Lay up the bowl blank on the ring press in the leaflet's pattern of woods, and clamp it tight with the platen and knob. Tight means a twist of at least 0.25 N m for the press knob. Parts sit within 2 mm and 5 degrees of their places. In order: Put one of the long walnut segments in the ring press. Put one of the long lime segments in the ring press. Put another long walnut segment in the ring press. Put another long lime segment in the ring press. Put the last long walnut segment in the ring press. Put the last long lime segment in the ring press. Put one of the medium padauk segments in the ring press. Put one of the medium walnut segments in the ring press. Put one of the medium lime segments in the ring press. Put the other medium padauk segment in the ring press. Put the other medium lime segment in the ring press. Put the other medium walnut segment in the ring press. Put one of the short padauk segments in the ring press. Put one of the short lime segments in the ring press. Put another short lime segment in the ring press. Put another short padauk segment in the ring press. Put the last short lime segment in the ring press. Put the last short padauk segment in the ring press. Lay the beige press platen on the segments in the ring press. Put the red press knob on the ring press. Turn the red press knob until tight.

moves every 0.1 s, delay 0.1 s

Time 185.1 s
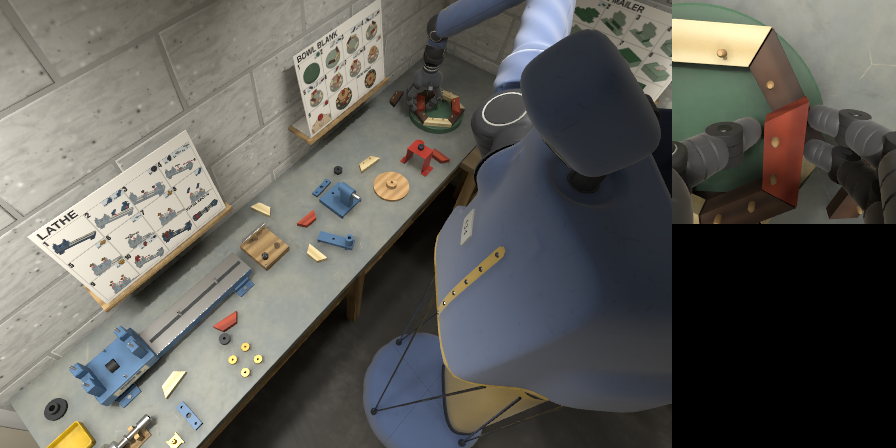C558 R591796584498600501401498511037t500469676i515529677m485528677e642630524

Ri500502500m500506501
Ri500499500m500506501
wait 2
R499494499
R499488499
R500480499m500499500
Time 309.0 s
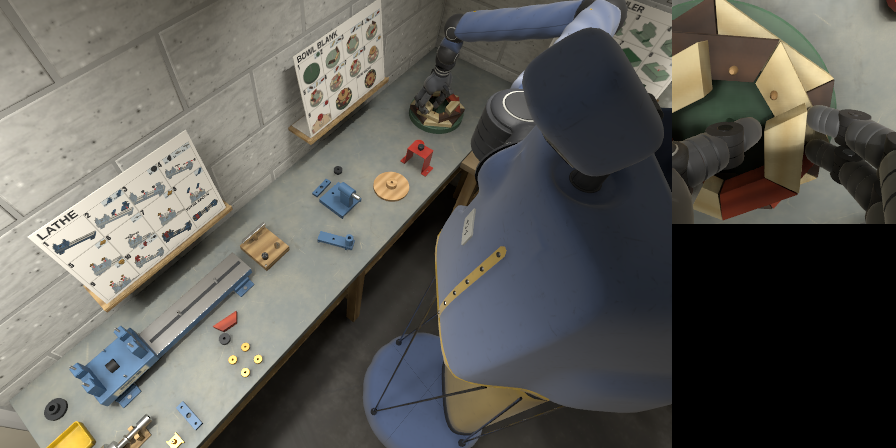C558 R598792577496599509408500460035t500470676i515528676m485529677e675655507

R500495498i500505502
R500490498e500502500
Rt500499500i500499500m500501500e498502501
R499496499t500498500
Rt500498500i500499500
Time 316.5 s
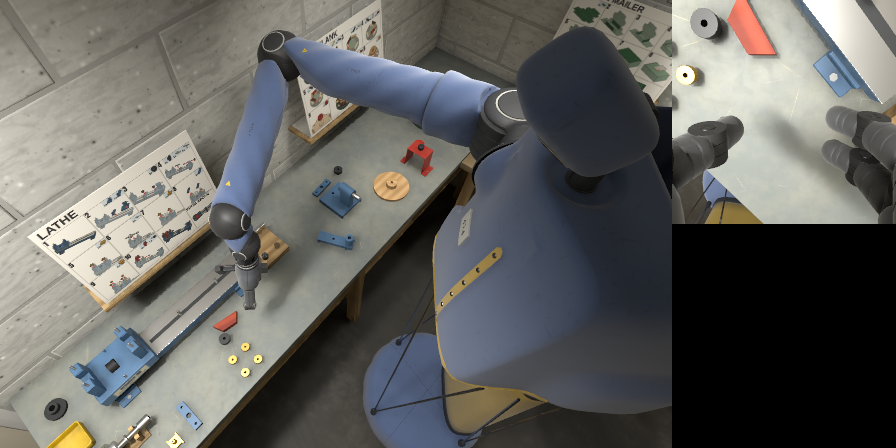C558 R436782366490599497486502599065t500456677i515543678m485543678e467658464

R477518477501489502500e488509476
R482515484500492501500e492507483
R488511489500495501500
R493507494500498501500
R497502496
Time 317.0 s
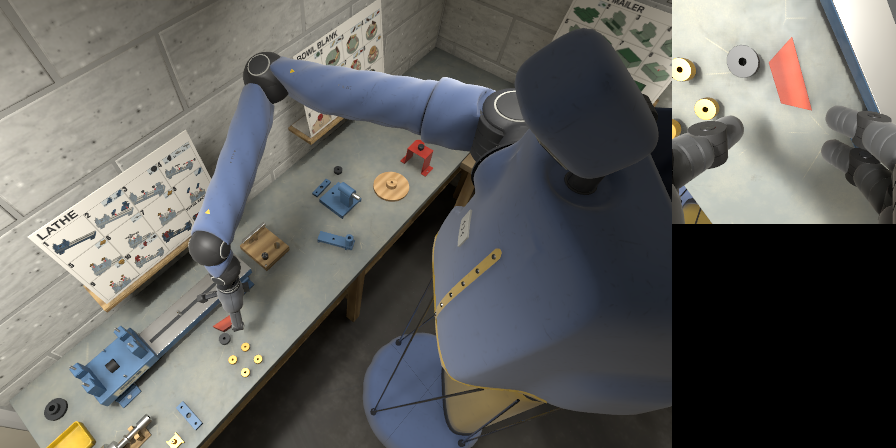C558 R426791357490599497469500595065t500456677i515543678m485543678e462662454

hold
hold
hold
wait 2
R502499499
R503499499
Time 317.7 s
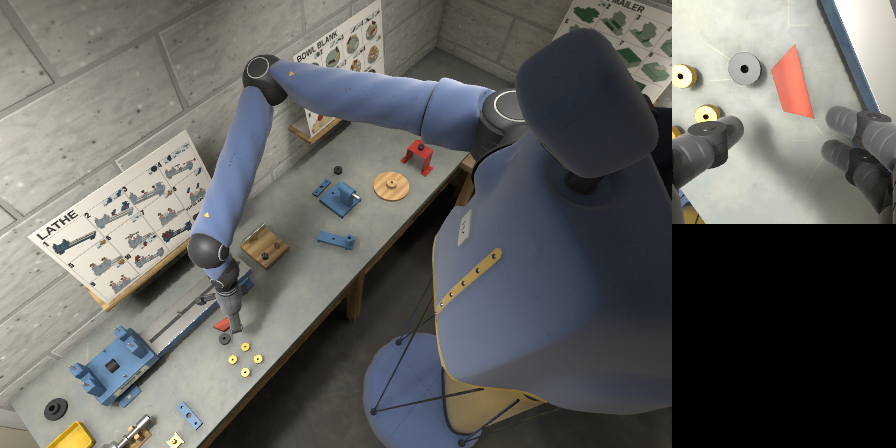C558 R425792356489599496469500595065t500456677i515543678m485543678e462662454

hold
hold
R501502499
R500507500
R500513501
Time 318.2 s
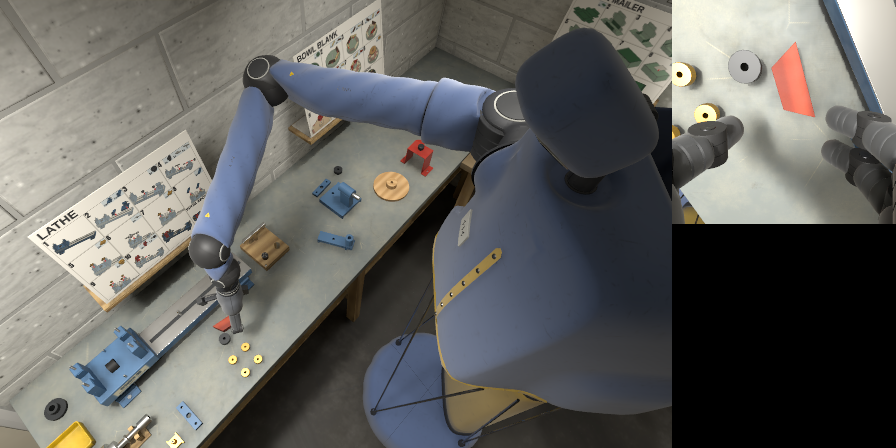C558 R426794356489599496469500595065t500456677i515543678m485543678e462664454

R500517501
R500517500
R501516499
R501515499500499501500
R501513500
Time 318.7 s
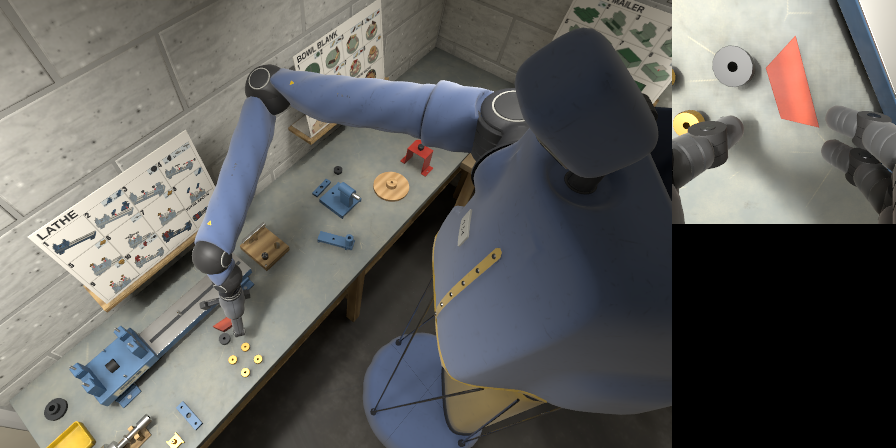C558 R425803357489599496469500595065t500456677i515543678m485543678e462670453

R501510500
R501508499
hold
R501500499
hold
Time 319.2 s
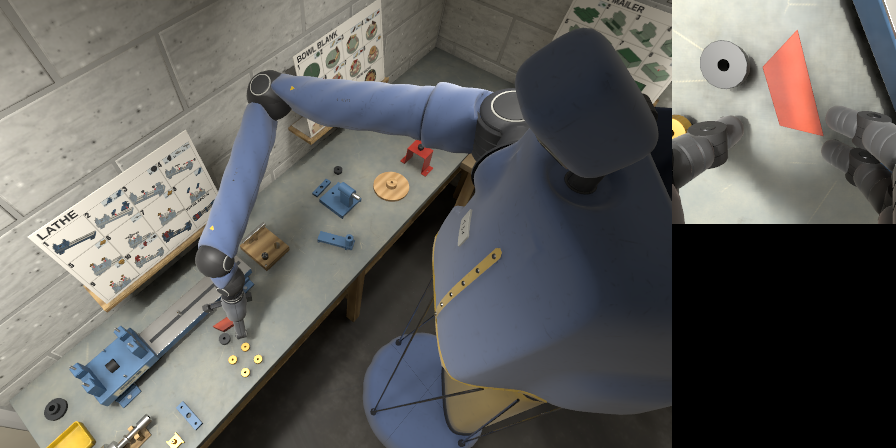C558 R425807357488599496468500595065t500456677i515543678m485543678e463672453

hold
R502498499m500499500
R504498498t500501499m500500501
R505498497t500504499i500498500m500498500
R506499497t500502500m500497500
R507499497t500505499i500496500m500495499
R508499497t500501500i500497500m500497500
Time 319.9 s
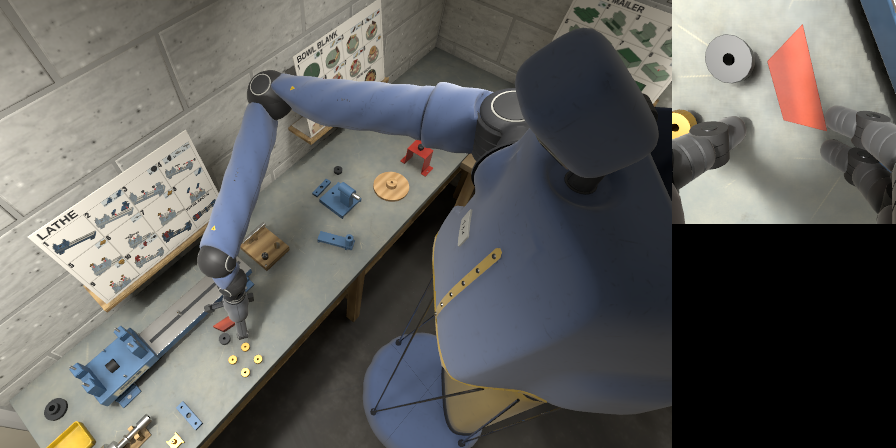C558 R427807356488599496468500595060t500458676i515541678m485541678e463673453

R508498497t500504500i500497500m500497500
R507498497t500500501i500499500m500499500
R505499497
R504499498
hold
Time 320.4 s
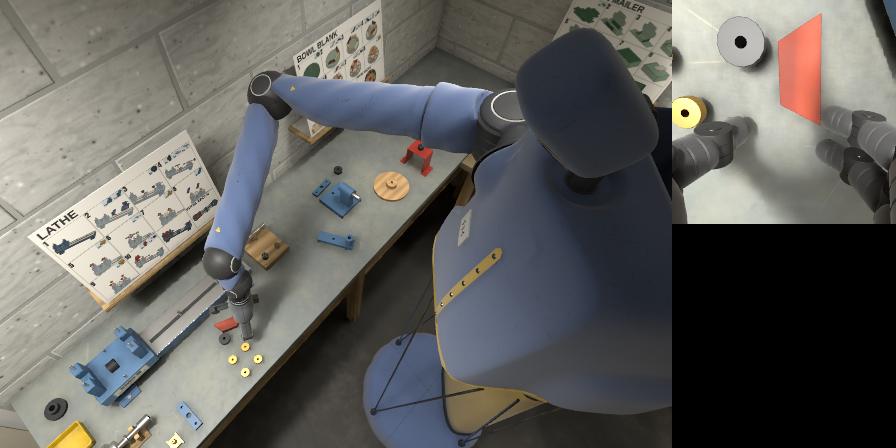C558 R430807355488599496468500595055t500460677i515539678m485538678e463673453

hold
hold
R497499500500499500500t500502499i500499500m500499500
R493499500500498500500t500506499i500496500m500496500
R490499500500498500500t500502500i500499500m500499500
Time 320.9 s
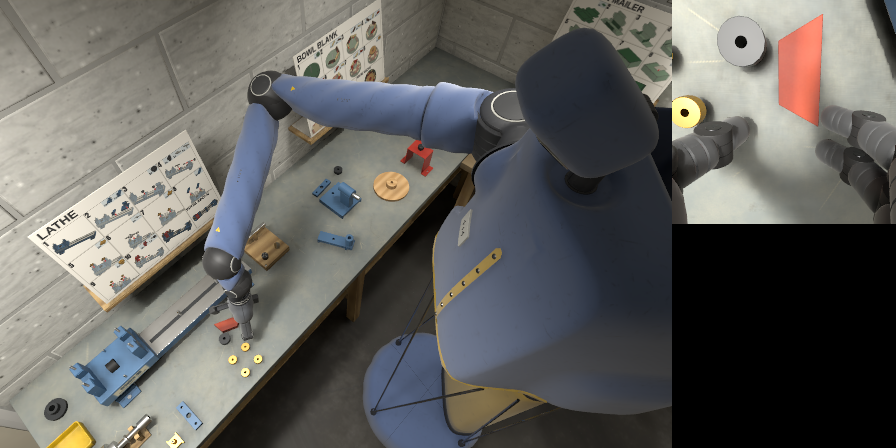C558 R429807356489599496467500594052t500462676i515538678m485537678e463673453

R489499500500497500500t500508499i500494499m500494499
R489499500500496500500t500501500i500497500m500498500
R490499499500496500500t500505500i500496500m500496500
R490499498500497500500t500511497i500491498m500491498
R492499497500498500500t500501500i500499500m500499500
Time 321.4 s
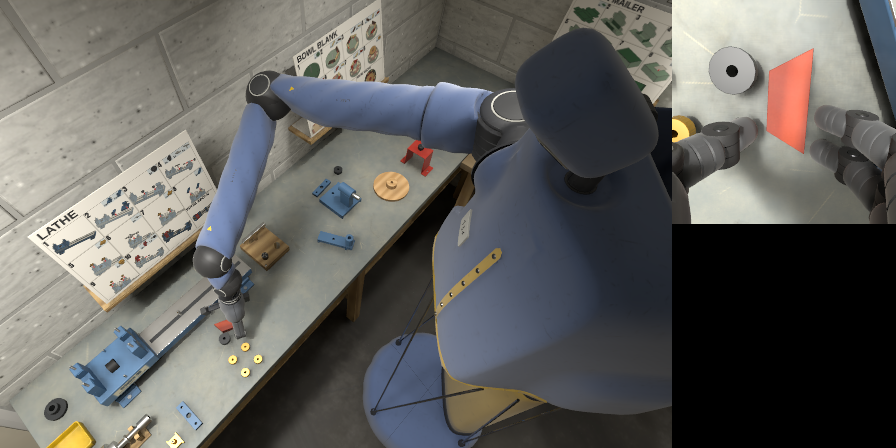C558 R423807356489599495461500592042t500468676i515533677m485532678e462672452

Rt500496501i500501501
hold
R501499499t500502501i500497501m500497501
Rt500509500i500490500m500490500
Rt500507498i500494498m500495499
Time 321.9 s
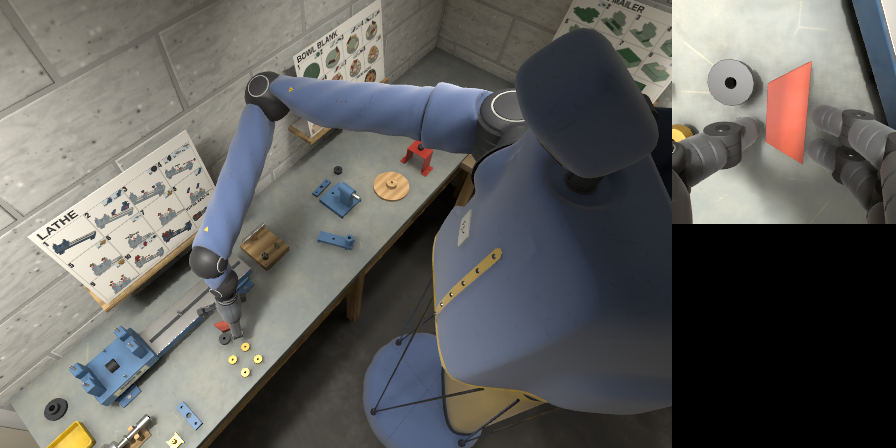C558 R422807355489599495460501592037t500470676i515530678m485530678e462672451

Rt500502500i500498500m500498500
Rt500506499i500495499m500496499
Rt500517494i500486496m500486496
Rt500528488i500478492m500478492
Rt500528487i500477491m500477491
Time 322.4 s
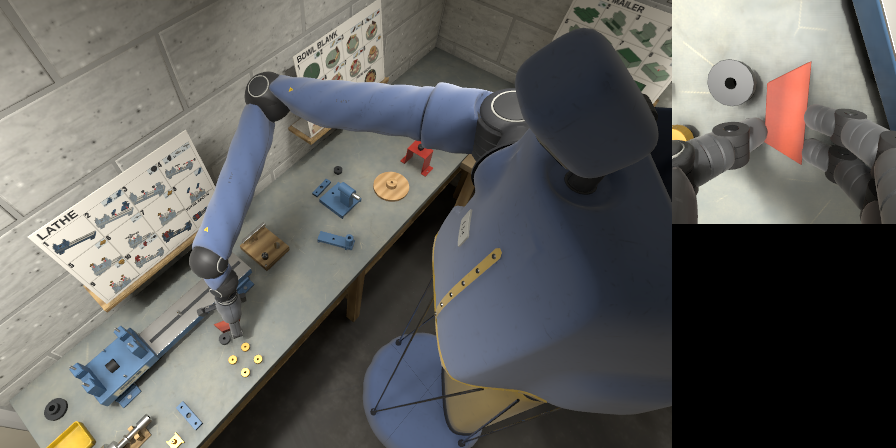C558 R422807355489599495460501592026t500476676i515525678m485524677e462672451

Ri500477492
hold
Rt500527488
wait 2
R501493499
R501487499
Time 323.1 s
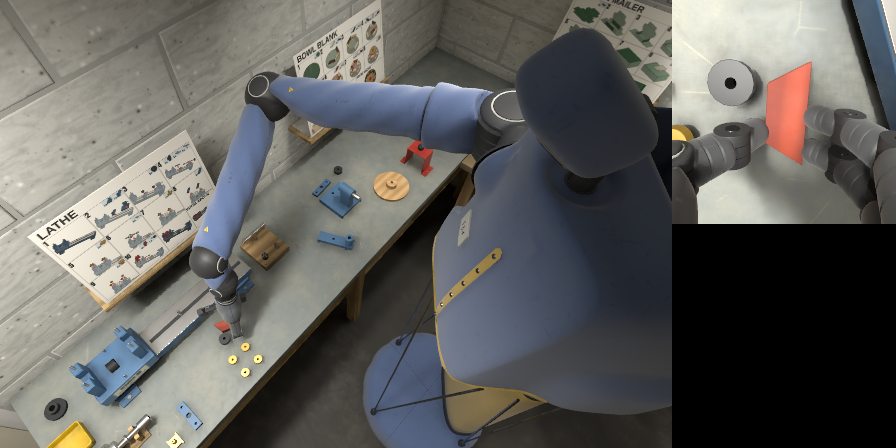C558 R422807355489599495460501592025t500476675i515524678m485524677e462672451

R501480499
R503475501
R508471505500502500500
R514469510500505499500e505481516
R523469517500509498500
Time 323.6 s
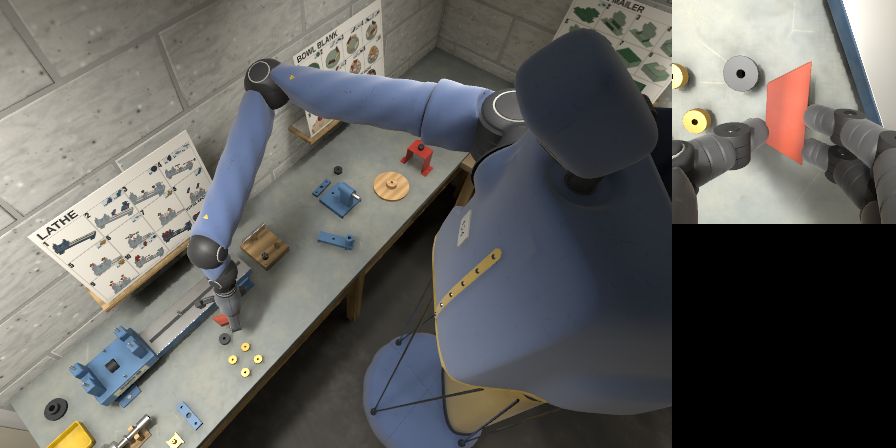C558 R425793358489599495464501593025t500476675i515524678m485524677e463663456

R529470523499514498500
R532476529499517498500
R530480532499518497500
R528485532499518497500
R526487532499519497500
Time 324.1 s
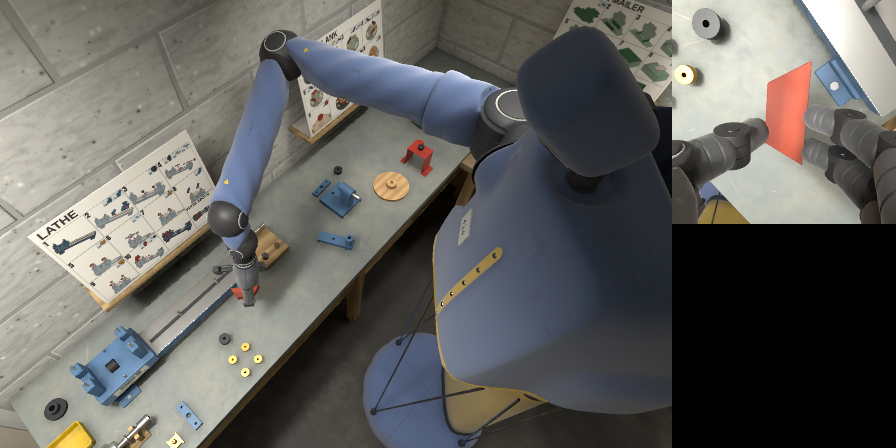C558 R440781374491599495493504600025t500476675i515524678m485524677e473657475

R525489532499519497500e525494535
R524490531499518497500
R523491532499518498500
R523492533499518498500
R523493533499518498500
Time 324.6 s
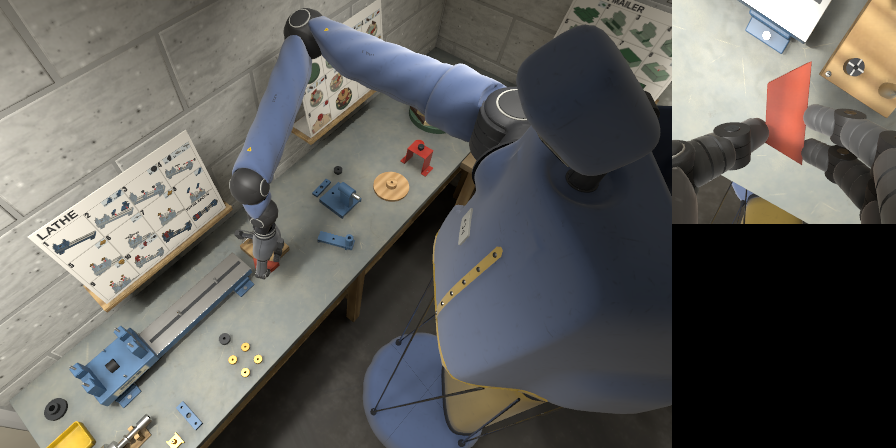C558 R452777390493600495526507596025t500476675i515524678m485524677e485655490

R523495533500518498500
R524496533500519497500e532496529
R524496533499519497500
R524496534499518498500
R524496535500518498500
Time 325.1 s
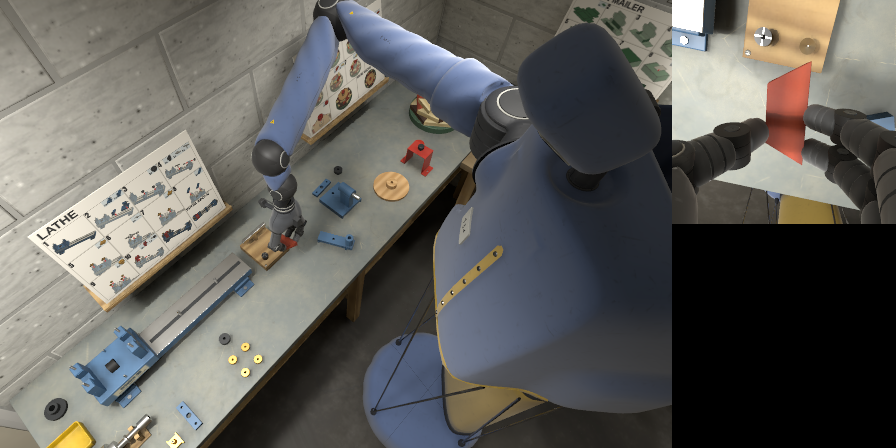C558 R466774412495600495561507579025t500476675i515524678m485524677e507654510

R524496536500518498500
R522496536500518498500
R521496536500518498500e544496524
R522496537500518498500e546493523
R522496538500518498500
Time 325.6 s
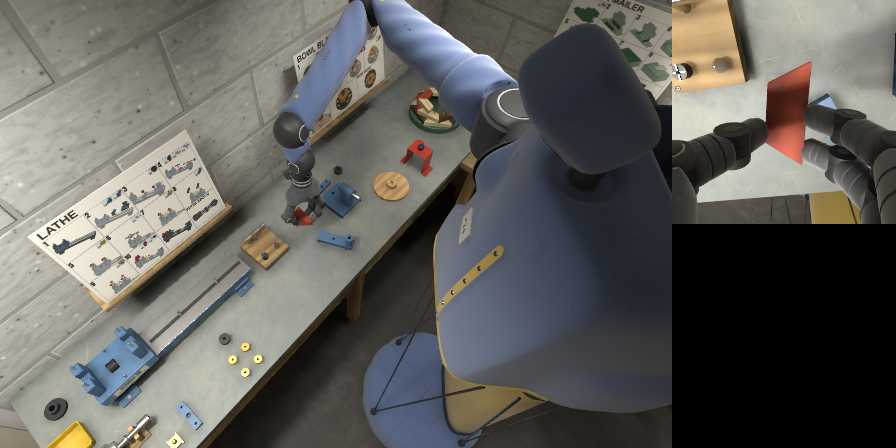C558 R478773433497600496584505554025t500476675i515524678m485524677e531652524

R523496538500518498500
R522496537500518498500
R522497537501518498500
R523498537501518498500
R524498536500518498500
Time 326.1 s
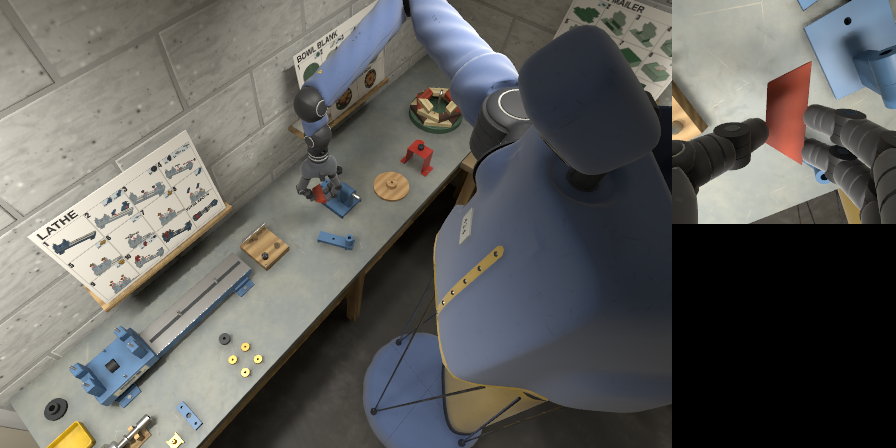C558 R490772454499600496598502521025t500476675i515524678m485524677e558651533

R526498536500519498500
R527498534501518498500
R528498534501518498500
R529498534501518498500
R531498533501518498500
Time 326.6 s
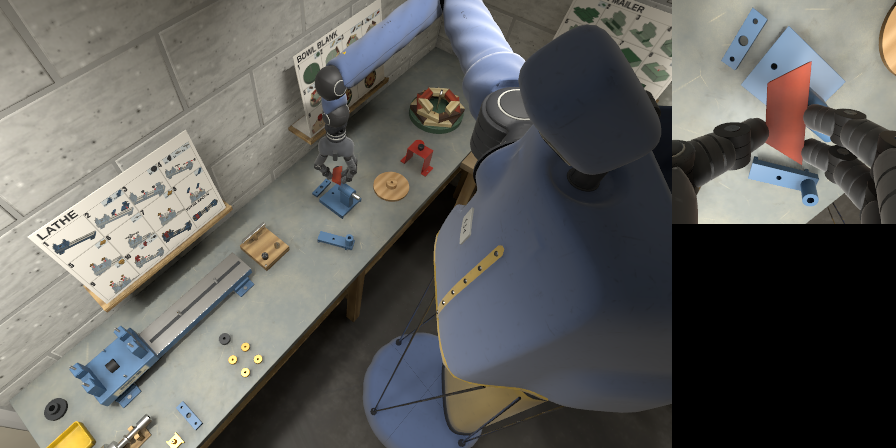C558 R503772472501600496599499489025t500476675i515524678m485524677e581651536

R533498531501519498500
R534498531501519498500
R533499531501518498500
R532499531501518499500
R533499533502519499500
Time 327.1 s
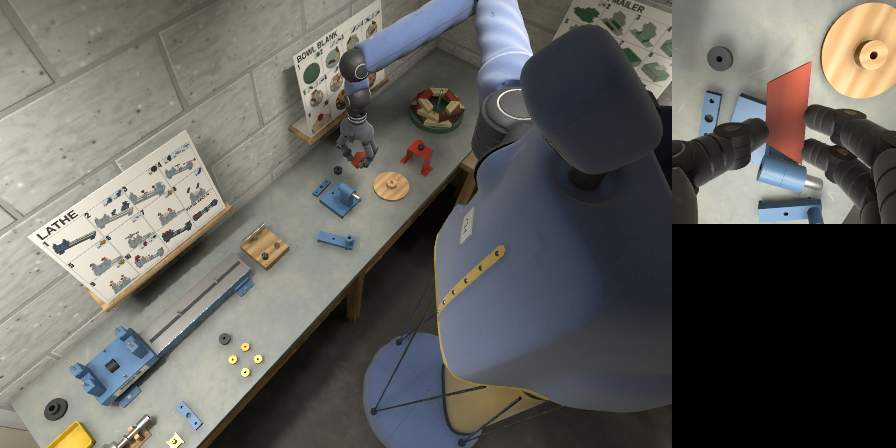C558 R522771492502600497588496452025t500476675i515524678m485524677e613649534

R534499532502518498500
R534498532501518498500
R534498533501518498500
R535499533502518498500
R536500534502519498500
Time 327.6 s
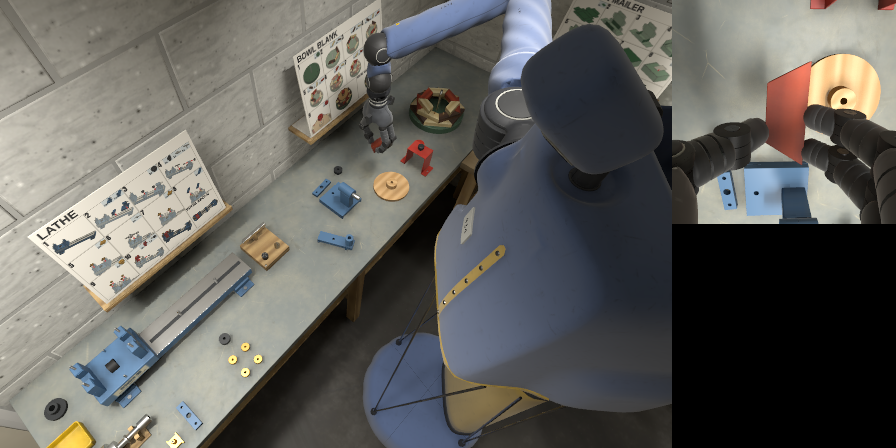C558 R541772511505600497566495425025t500476675i515524678m485524677e635645528

R537499535502519498500
R537499536502518498500
R537499536502517498500
R538499536502517499500e538526482
R538500535502517499500e537529482
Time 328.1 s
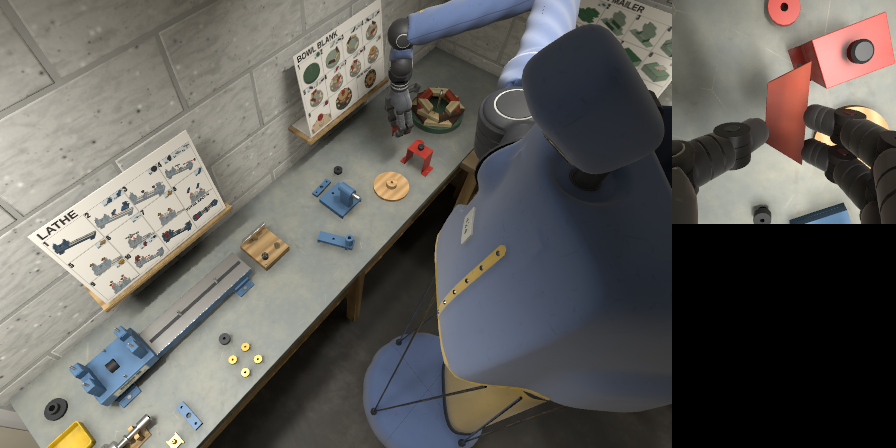C558 R560772531507600498538495408025t500476675i515524678m485524677e652643521

R543501538502519498500e532519482
R543501535502517498500e523504487
R540502533503515498500e517498490
R539503533503514498500e515500491
R537501533503513498500e511499493
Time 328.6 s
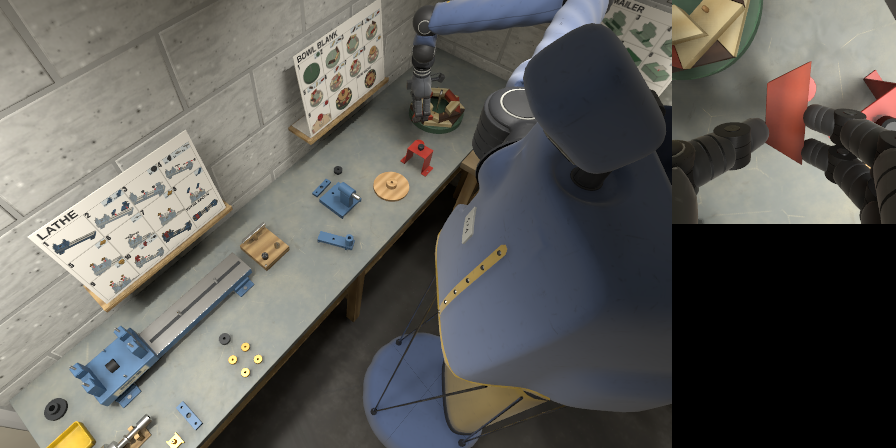C558 R584773551509600498507498400025t500476675i515524678m485524677e667647512

R536503534502511498500e506500496
R534504534502509498500e503501499
R531504533502508498500e499499502
R524506528502505499500
R517509522502503499500e486486509
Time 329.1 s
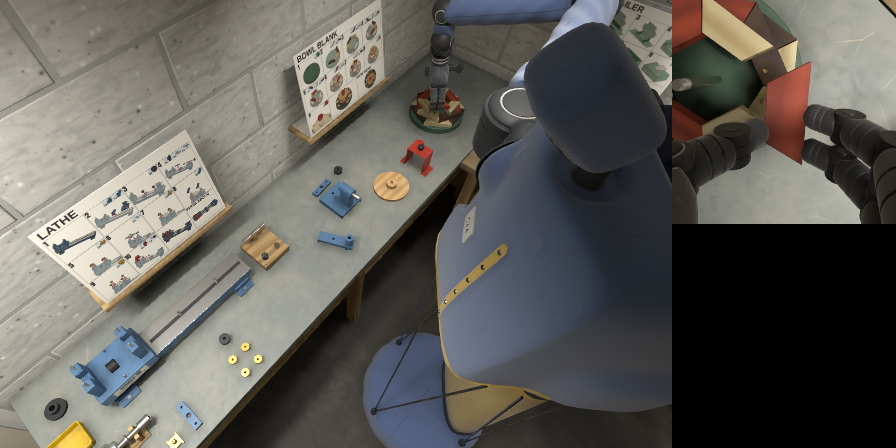C558 R602777569511599498490500400025t500476675i515524678m485524677e670646510

R508513512
R501516504
R499515500
R499511500
Rt500526489i500477491
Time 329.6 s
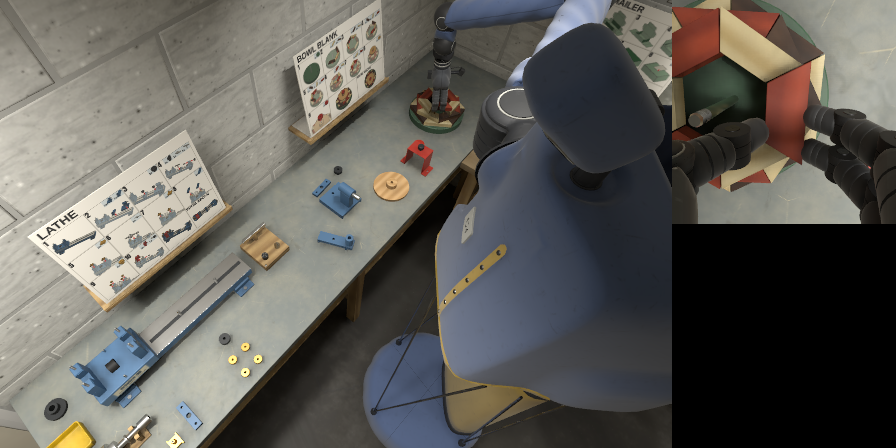C558 R604785573512599499489501401025t500476675i515524678m485524677e666644513

R499500498500500500500
hold
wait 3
R499498499
R498498499
R498499499
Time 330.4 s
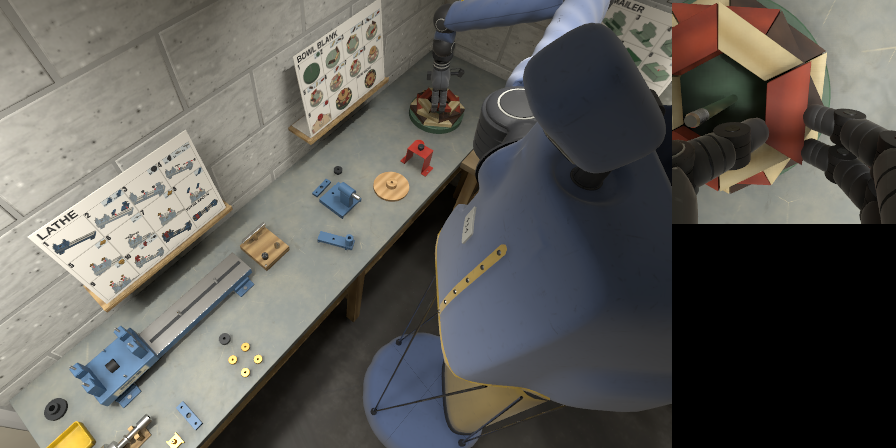C558 R604785573512599499489501401025t500476675i515524678m485524677e665644514

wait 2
R499498499
R499499499
R500500500
R500502500
R500503499
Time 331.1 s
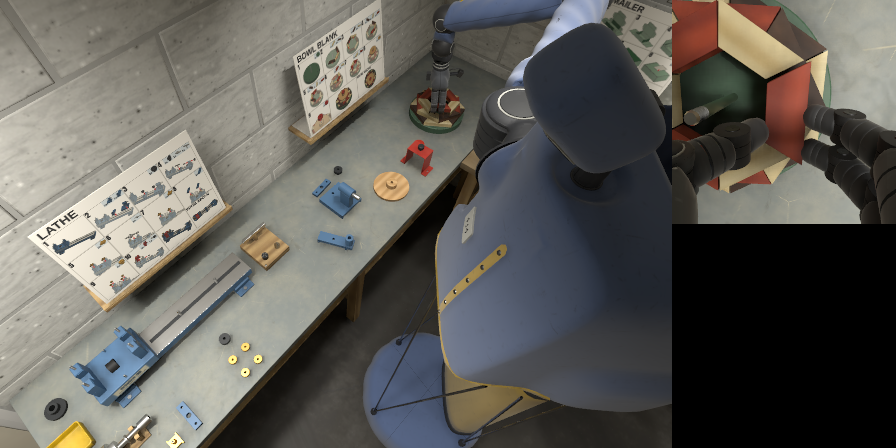C558 R603786574512599499489501401025t500476675i515524678m485524677e664644514

R500504499e496508503
R500504500e495508504
R500503500
R499503499
R499503499
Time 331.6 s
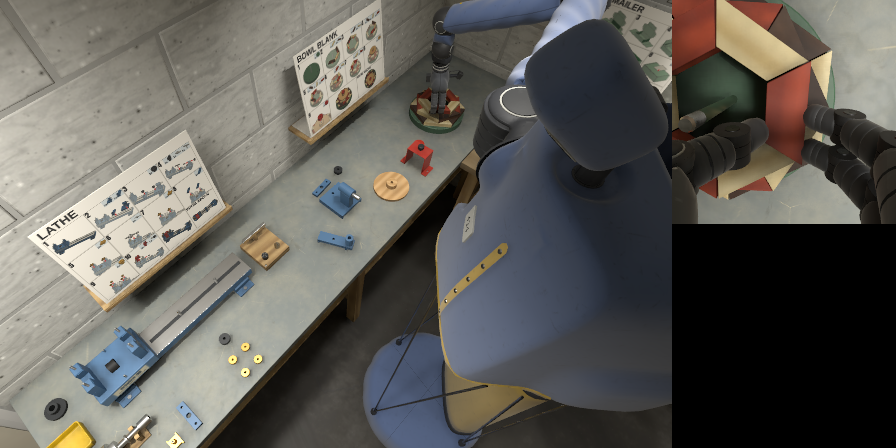C558 R604788574512599499489500401025t500476675i515524678m485524677e664646514

R499502499
R500502498
R500502498
R499502499
R499502499
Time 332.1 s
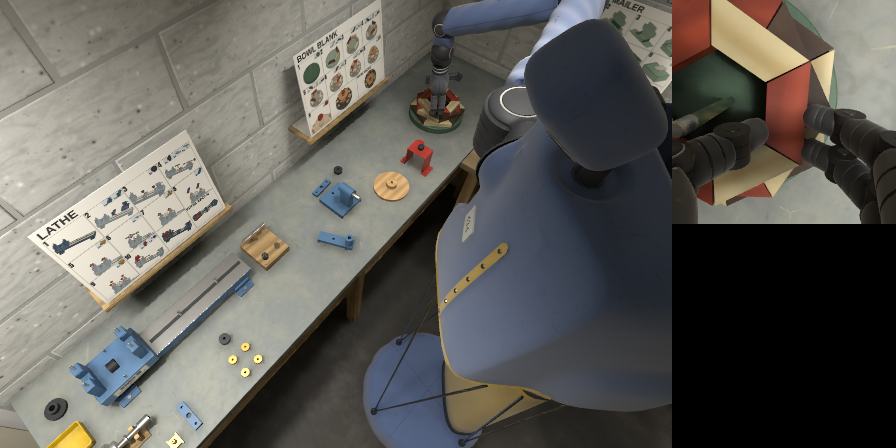C558 R604791574512599499489501401025t500476675i515524677m485524677e663646515

R499501499
hold
hold
R499501499t500515495i500487496m500487496
Rt500501500i500499500m500499500
Rt500499500i500501500m500501500
